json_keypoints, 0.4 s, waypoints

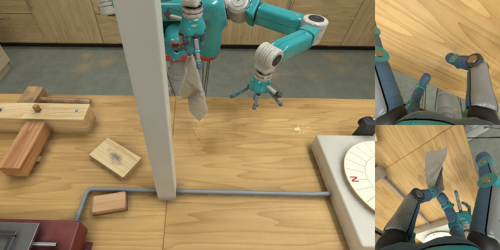R 411 77 1194, -1 -1 -100, -29 96 -1, 0, tips 0 -5 123, 75 0 122, 0 8 123, -84 0 118. L 421 330 979, 0 0 -100, 97 -22 0, 38, tips 0 26 123, 96 0 109, 0 -26 123, -95 0 110. Camera 1118 84 1642, -65 -2 -76, -3 100 0
{"right": {"points": [412.1, 77.6, 1313.9, 414.3, 67.1, 1193.9, 408.5, 86.2, 1193.8], "thumb": [0.0, -5.3, 123.5], "index": [75.1, 0.0, 121.9], "middle": [0.0, 7.6, 122.9], "ring": [-83.7, 0.0, 118.4]}, "left": {"points": [421.1, 330.7, 1099.3, 449.2, 323.9, 979.3, 392.4, 336.9, 979.4], "thumb": [0.0, 26.0, 123.1], "index": [96.1, 0.0, 108.6], "middle": [0.0, -25.7, 123.2], "ring": [-94.6, 0.0, 110.1]}}

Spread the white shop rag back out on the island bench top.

{"right": {"points": [407.6, 73.1, 1319.1, 407.1, 62.8, 1199.1, 407.5, 82.8, 1199.0], "thumb": [0.0, 9.2, 114.0], "index": [75.6, 0.0, 121.5], "middle": [0.0, -12.6, 109.8], "ring": [-84.1, 0.0, 118.1]}, "left": {"points": [420.5, 345.8, 1109.0, 451.6, 305.4, 995.7, 388.3, 315.4, 993.0], "thumb": [0.0, 28.5, 123.1], "index": [95.5, 0.0, 108.9], "middle": [0.0, -28.7, 123.2], "ring": [-97.1, 0.0, 107.7]}}
